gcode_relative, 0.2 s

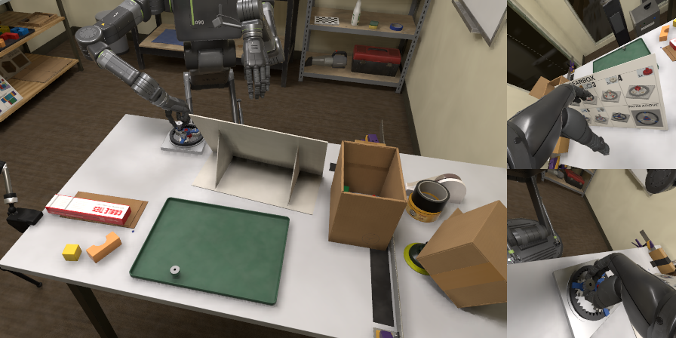R 447 -165 66, 0 -1 -100, -36 93 -1, 16, tips 14 31 124, 24 62 125, 6 62 124, -10 40 58, -21 40 53. L 621 82 305, 0 0 -100, -100 0 0, 96, tips 15 12 123, 21 -106 124, 4 -106 125, -13 -107 122, -28 -104 102. Base. Camera 1615 -94 871, -72 14 -67, 17 98 2

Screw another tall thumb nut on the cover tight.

T1 G91 G1 X0.0 Y0.0 Z0.0 A-0.1 B-0.2 C-20.2 S1.0
T1 M100 (thumb) 0.1 -2.9 2.0
T1 M100 (index) -0.5 1.9 1.0
T1 M100 (middle) -0.9 1.3 1.0
